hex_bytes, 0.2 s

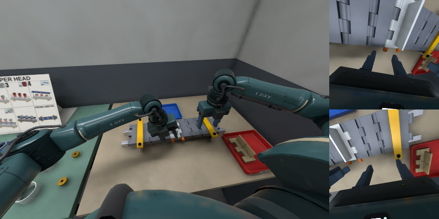R 188 363 328, 0 100 0, 99 0 16, 66. L 24 413 297, 34 94 6, 93 -34 15, 45. Base. Camera 493, 0 64 77, 100 0 0

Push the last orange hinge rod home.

8008008008008008000A779779169C8008008003A0800800800
